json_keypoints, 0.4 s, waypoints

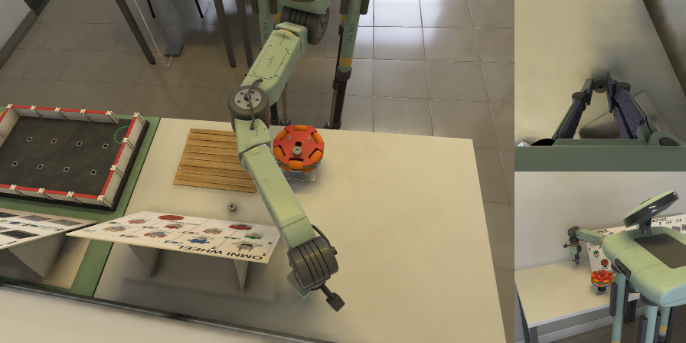R 894 79 31, 0 0 -100, 77 -64 0, 22. Base. Camera 1018 71 838, -45 -18 -88, -17 98 -12
{"arm": {"points": [894.3, 79.5, 151.3, 878.1, 92.6, 31.3, 910.6, 65.4, 31.4]}, "base": [0.0, 0.0, 0.000]}

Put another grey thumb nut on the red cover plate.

{"arm": {"points": [806.4, 70.4, 197.6, 796.5, 72.8, 77.6, 816.1, 68.6, 77.6]}, "base": [-0.6, -0.3, 0.000]}
